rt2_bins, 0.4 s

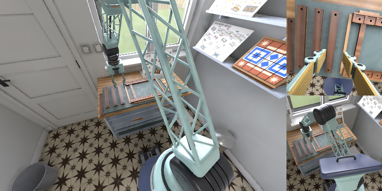R 758 178 149, -1 -2 -100, 0 -100 2, 56. Camera 55 185 748, 64 -21 -74, -32 -95 0

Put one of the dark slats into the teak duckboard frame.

0 128 136 119 128 128 128 173
